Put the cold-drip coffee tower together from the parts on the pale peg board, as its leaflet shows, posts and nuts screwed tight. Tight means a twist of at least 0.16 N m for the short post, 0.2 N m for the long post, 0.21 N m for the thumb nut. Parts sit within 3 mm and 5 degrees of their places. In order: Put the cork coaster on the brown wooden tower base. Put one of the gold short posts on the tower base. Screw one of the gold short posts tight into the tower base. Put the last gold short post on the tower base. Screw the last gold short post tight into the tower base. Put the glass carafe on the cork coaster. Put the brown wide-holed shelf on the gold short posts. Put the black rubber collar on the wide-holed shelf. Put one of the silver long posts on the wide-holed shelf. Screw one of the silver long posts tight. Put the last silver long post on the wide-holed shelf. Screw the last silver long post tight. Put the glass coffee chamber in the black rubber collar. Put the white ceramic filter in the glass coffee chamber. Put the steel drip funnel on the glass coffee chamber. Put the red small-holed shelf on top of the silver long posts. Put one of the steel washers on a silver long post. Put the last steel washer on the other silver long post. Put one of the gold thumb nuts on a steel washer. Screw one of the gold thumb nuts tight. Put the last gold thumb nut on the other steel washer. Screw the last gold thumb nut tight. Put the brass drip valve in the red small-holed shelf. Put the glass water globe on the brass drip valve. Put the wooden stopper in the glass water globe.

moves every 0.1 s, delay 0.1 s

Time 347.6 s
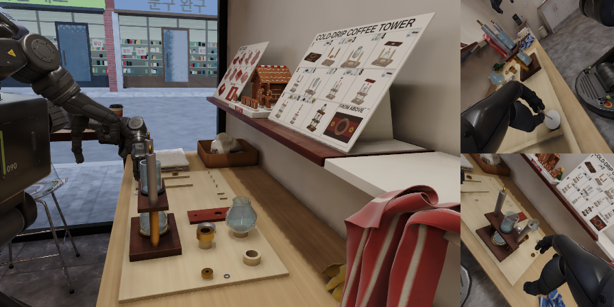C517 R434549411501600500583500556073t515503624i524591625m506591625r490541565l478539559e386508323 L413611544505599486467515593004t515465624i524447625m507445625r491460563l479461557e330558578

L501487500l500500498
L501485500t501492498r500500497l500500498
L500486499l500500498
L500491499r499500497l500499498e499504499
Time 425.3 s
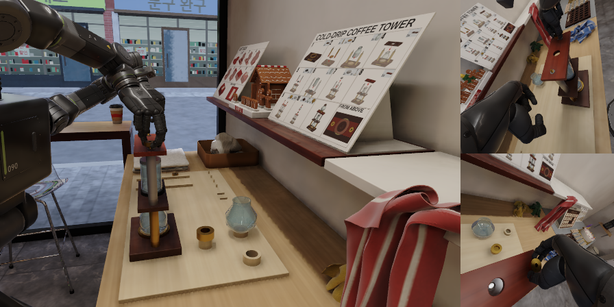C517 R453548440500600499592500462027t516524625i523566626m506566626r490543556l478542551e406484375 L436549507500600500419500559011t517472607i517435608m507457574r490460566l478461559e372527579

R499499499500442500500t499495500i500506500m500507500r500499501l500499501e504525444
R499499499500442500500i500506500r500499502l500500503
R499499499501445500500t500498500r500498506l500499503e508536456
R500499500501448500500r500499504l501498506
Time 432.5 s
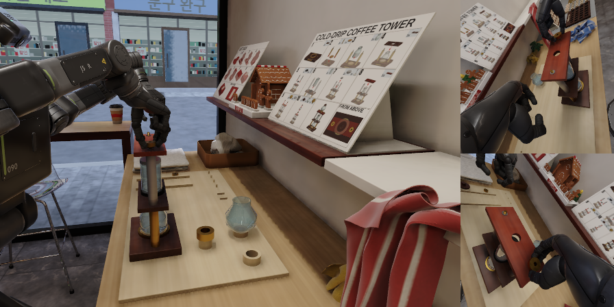C517 R454549439500600499580501560022t514527624i524565625m506562625r490541558l479540552e417514349 L436549507500600500419500559011t517472607i517435608m507457574r490460566l478461559e372527579

R499498501500556499500e498461535
R499498501500557499500
R499498501500558499500t505512498r499501499l500501500e498464551
R500498501499559499500
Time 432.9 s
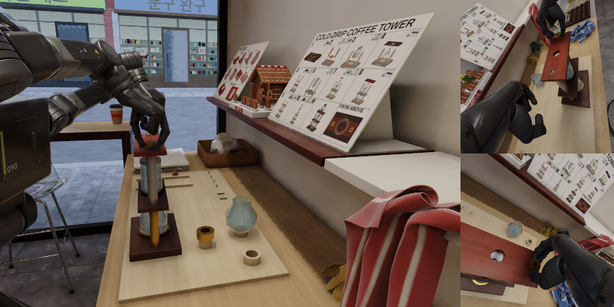C517 R453549439499600500599501483022t513526624i524564625m506562625r490542556l478541551e416499365 L436549507500600500419500559011t517472607i517435608m507457574r490460566l478461559e372527579

R500498501499559499500e497475558
R500499501499557499500e492477556
R500498501499544499500e490482544
R501498500500528499500e491488530
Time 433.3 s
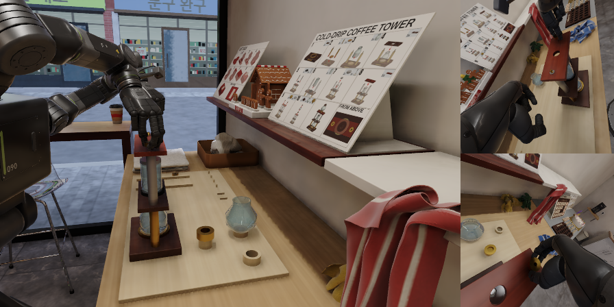C517 R452549439499600499559500419022t514527624i524565625m506563625r490542556l478542551e414490386 L436549507501600500419500559011t517472607i517435608m507457574r490460566l478461559e372527579

R501498500500514499500
hold
hold
hold
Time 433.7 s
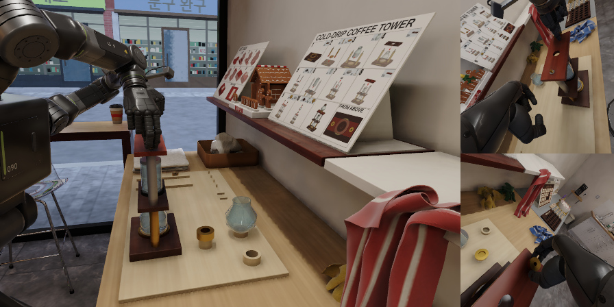C517 R452549439499600499549499413022t514527625i524565625m506563625r490542556l478542551e413488389 L436549507501600500419500559011t517472607i517435608m507457574r490460566l478461559e372527579

R502499500500493500500t505509498i499495499m500496499r500501500
R502499500501483500500t502504499i500498499m500498499
R502499500501466500500t499500500i500501500m500501500r500499500e496497473
R502499501501451500500t499499500i500501500r500499500
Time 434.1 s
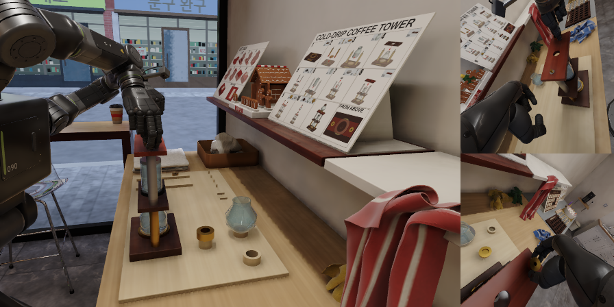C517 R452549439499600499569500428024t514526625i524566625m505564625r490543556l478542551e412488383 L436549507501600500419501559011t517472607i517435608m507457574r490460566l478461559e372527579

R501498501501443499500t500498500i500502500m500502500
R500499500501442499500t500498500i500503500m500502500e500518445
R499499499500442500500t500495500i500505500m500505500r500500501l500500501
R499499499500443500500t501495499i500505500m500507499r500499502l501498503
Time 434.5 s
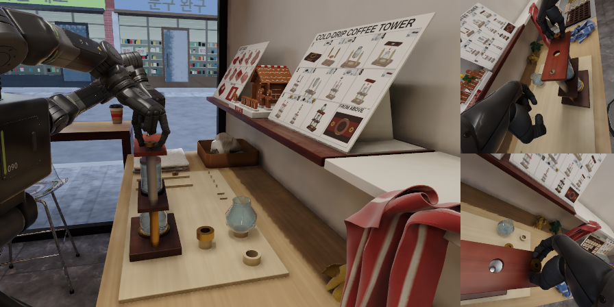C517 R453548440500600499600500503031t514523625i524569625m506568626r490542557l478542551e412495361 L436549507501600500419500559011t517472607i517435608m507457574r490460566l478461559e372527579

R499499499501444500500t501497500r500499506l500499503e503536458
R500499499501447500500t501500500m501503500r500499504l501498505
R500499499501449500500l500500503e512544479
R500499499501449500500r500500502l500500503e523560491
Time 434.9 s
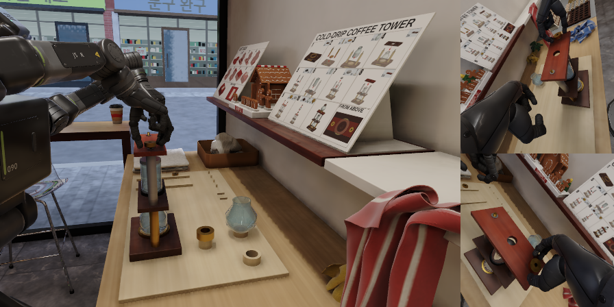C517 R453548440501600499568500574038t515520624i524573625m506573625r490541562l478540556e415511347 L436549507501600500419500559011t517472607i517435608m507457574r490460566l478461559e372527579

R500500499501449500500r500500502l500500502e526559505
R500501499500448501500r500500502
R499500499500445500500t500505500i499495500m500495500r500500503l501499502
R498499500500443500500
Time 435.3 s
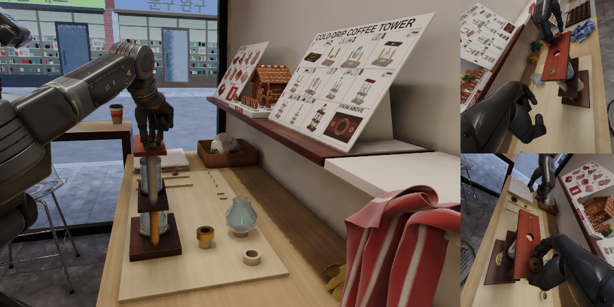C517 R454548440501600500498500600035t515522624i524572625m506572626r490541564l478539559e425530353 L436549507501600500419500559011t517472607i517435608m507457574r490460566l478461559e372528579

R498500500500442500500t500505500i500495500m500494500
R498499500500441500500t500505500i500495500m500494500e516501549
R498499499500449500500t500500499i500495500m500494500
R498499499499464500500t500499500i500495500m500494500e505488532
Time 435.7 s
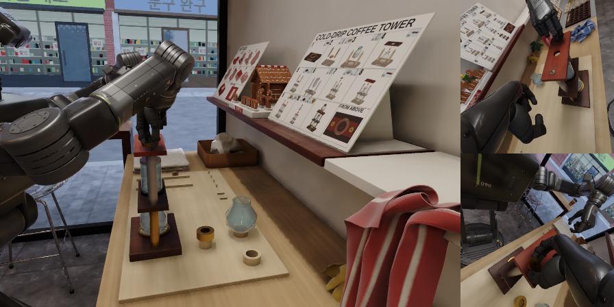C517 R453548441500600502426499567025t515525625i524566626m506565626r490541566l479539560e432532371 L436549507500600500419500559011t517472607i517435608m507457574r490460566l478461559e372527579

R498500499499483500500t500505499i500498499m500499499
R499499498499502500500t501511498i500498499m500499499r500500498l500500498
R500499497500522500500t501515497i499496498m500498498r500500497l501500497e496498480
R500499498500541499500i499495499m500496498
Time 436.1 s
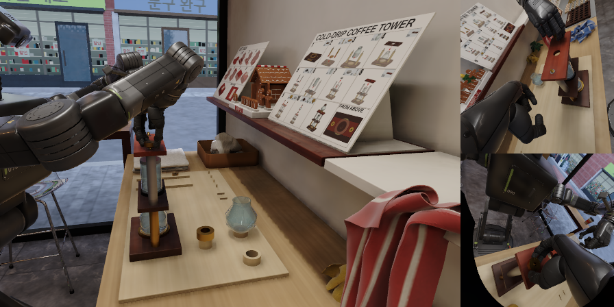C517 R453549441500600501425499566023t514527624i524566625m507564625r490541564l479539558e431530371 L436549507500600500419500559011t517472607i517435608m507457574r490460566l478461559e372527579

R499499499500553499500i499494499m499495498r500500497l501501497
R498499499500558500500m499494498r500500497
R499499499500559500500t503511497i499493498l500500498
R499499500501557500500t504511497r500500497l500500498
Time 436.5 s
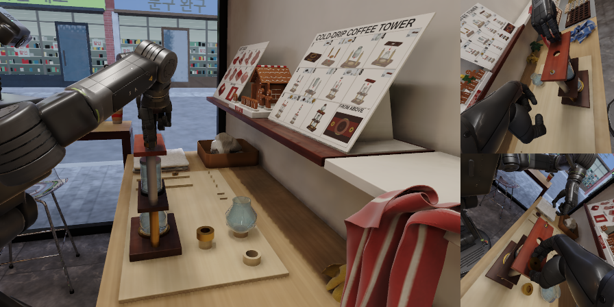C517 R454549440500600499494501600022t513528624i524566626m506564625r490540561l479540555e424528353 L436549507501600500419500559011t517472607i517435608m507457574r490460566l478461559e372527579

R499499500501556499500
R498498500501554499500m500496498r500501497l500501498e482467488
R498498500501553499500
R498499501501553499500
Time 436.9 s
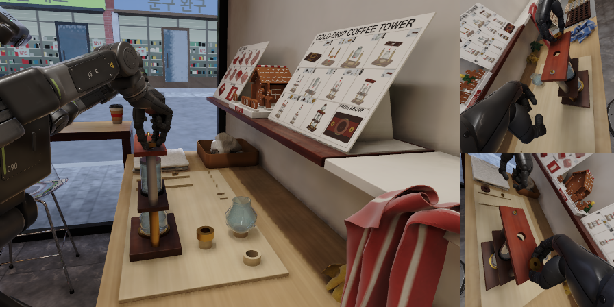C517 R454549439500600499567501574022t513527624i524565625m506563625r490541558l479540553e417516347 L436549507500600500419500559011t517472607i517435608m507457574r490460566l478461559e372527579

R498499501500553499500t505512497m500497499r500501499l500501499
R498498501500554500500e498463534
R499498501500557499500
R499498501500558499500r499501499l500501499e497463552
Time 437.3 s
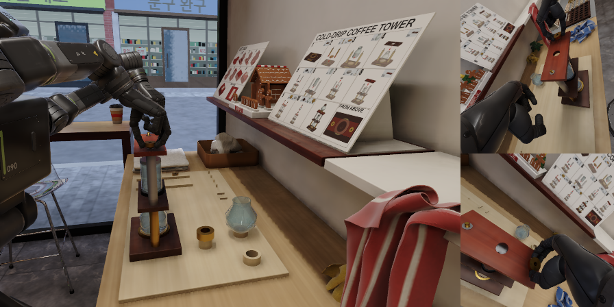C517 R453549439499600499600501503022t513527624i524565625m506563625r490542557l478541552e416502360 L436549507500600500419500559011t517472607i517435608m507457574r490460566l478461559e372527579

R499498501500558499500
R500498501499559499500e499479557
R500499501499556499500e494480556
R501498500499543499500e492484544
